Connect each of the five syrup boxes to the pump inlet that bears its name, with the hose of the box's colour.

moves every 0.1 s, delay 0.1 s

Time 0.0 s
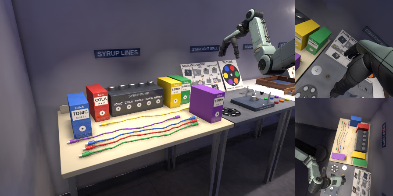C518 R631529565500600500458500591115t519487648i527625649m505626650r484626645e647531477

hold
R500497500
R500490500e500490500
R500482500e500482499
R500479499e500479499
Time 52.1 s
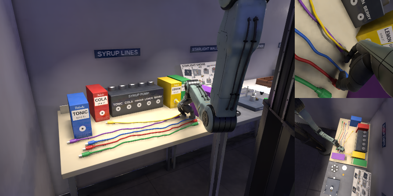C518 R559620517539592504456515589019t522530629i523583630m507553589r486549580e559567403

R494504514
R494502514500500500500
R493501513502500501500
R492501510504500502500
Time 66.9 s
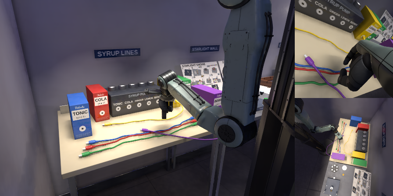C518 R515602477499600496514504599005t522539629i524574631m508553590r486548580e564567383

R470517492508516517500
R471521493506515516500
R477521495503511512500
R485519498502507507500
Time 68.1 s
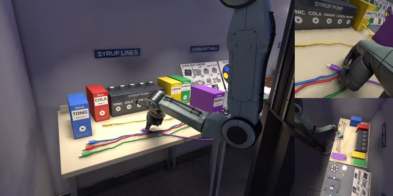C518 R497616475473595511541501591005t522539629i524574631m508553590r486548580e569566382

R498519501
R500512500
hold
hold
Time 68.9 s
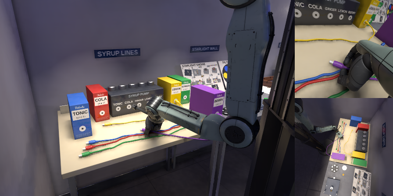C518 R496623476473595512542501591005t523539628i524574631m508553590r486548580e568567384

Rt500504500
Ri501495500
Ri500495500
Rt500506497i501493496m500500498r500500498
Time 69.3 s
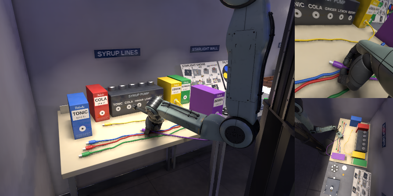C518 R496623476473595512542501591001t523541629i525570631m508553590r486548580e568567384

R500502501t501514493i503486491m500499496r500500496
Rt502521489i504480487
Ri504480487m500500496r500500496
Rm500500496r500500497
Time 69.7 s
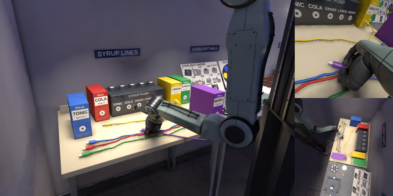C518 R496623476473595512542501591001t522541628i525569632m508552586r486548576e568567384

Rm500500496r500500497
Rm500500496r500501497
hold
Rm500500496r500501497
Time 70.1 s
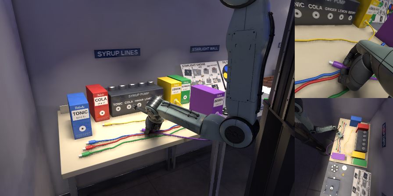C518 R496623476473595512542501591000t522541628i524569632m508552581r486549572e568567384

hold
Rm500501497r500501497
R501501501
hold
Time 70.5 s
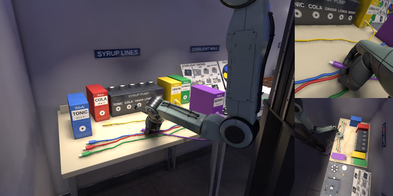C518 R496623476473595512542501591001t522541628i524569632m508553577r486550569e568567384

R500500500m500501499r500502499
R500497500
R502492504
R504487508
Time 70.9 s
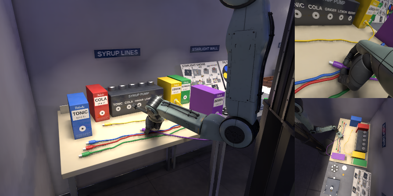C518 R496622476473595512542501591001t522542629i524569632m508554576r486552567e568567384

R507482518
R511479529
R516484539
R519489547500502500500
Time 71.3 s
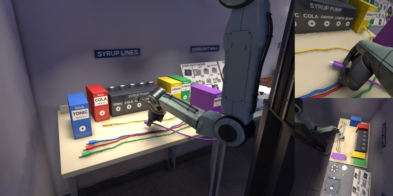C518 R500614486472595511542501591001t522542629i524569632m508554576r486552567e565567385

R521493549499509499500
R521495548499517499500
R519495544499522499500
R516496540498525498500
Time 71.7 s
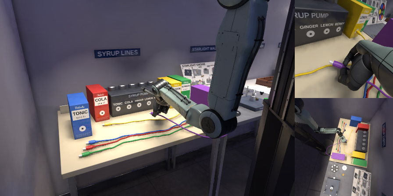C518 R509611508475596514557503582001t522542629i524569632m508554576r486552567e555567397

R514497537497526498500
R513498536497526498500
R514498537497526498500
R515498537497525498500
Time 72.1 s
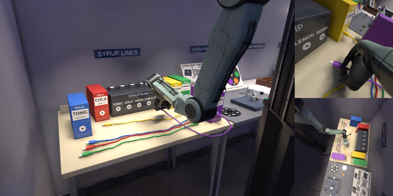C518 R516610525483597518584505554001t522542629i524569632m508554576r486552567e545563416

R513500536498522498500
R511502533498519498500
R508503526499513499500
R505503519500507500500
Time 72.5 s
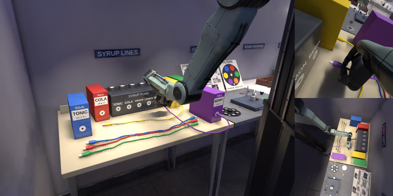C518 R522611541491598519597505525001t522542629i524569632m508554576r486552567e536553438

R502502510500503500500
hold
hold
hold
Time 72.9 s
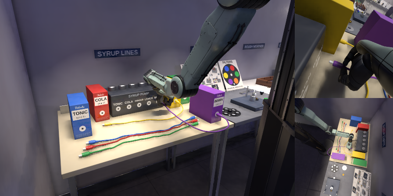C518 R523611544491598519598505520001t522542629i524569632m508554576r486552567e535548445

R500500500
hold
R498499503502495501500
R494499507504488502500
